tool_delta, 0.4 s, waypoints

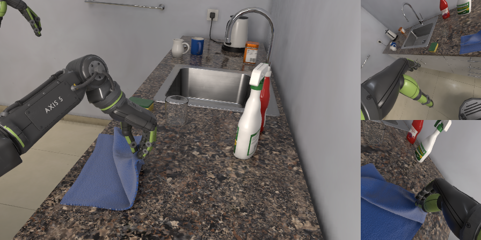R -74 399 632, 1 100 -1, 95 0 30, 0, tips 17 39 125, 22 54 127, 3 48 126, -13 47 122, -28 49 110. L -474 218 950, 0 100 0, -82 0 -58, 96, tips 15 12 123, 21 -106 124, 4 -106 125, -13 -107 122, -28 -104 102. Camera 504, 3 45 89, 100 -6 0

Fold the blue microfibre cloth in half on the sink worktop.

R496416505501501471500t504543475i496473487m502487492r500500500l500500500 L500500500500500500500
